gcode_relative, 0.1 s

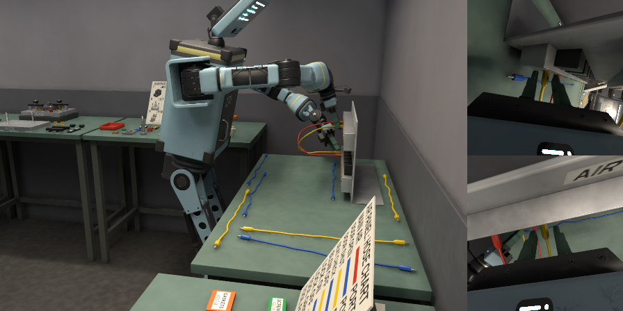R 541 86 217, 34 -1 -94, -2 -100 0, 32. L 547 195 77, 46 -66 -59, -1 -67 75, 28. Base. Camera 494 -1781 577, -21 94 -26, 98 21 -1

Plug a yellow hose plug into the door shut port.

T1 G91 G1 X0.0 Y0.0 Z0.0 A0.0 B0.0 C0.0 S33.0
T2 G91 G1 X0.0 Y0.0 Z0.0 A0.0 B0.0 C0.0 S34.7
